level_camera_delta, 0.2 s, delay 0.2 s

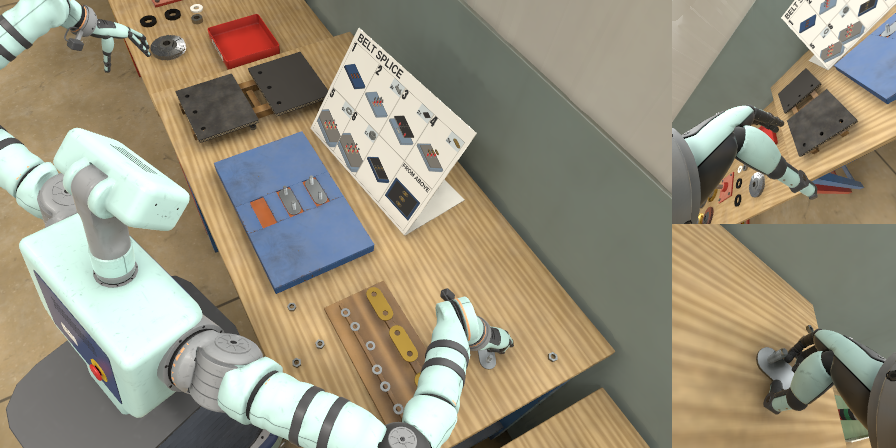R 317 1040 377, 0 100 0, 100 0 -1, 19, tips 13 17 90, 14 59 91, 5 37 59. L -486 785 982, 0 100 0, -80 0 -60, 81, tips 13 10 103, 18 -89 104, 3 -90 105. Base. Camera 1887, 0 83 55, 100 0 0

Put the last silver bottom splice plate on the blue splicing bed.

R500497499500500500485t500503499i500496499m500500497 L500500500 B500500500
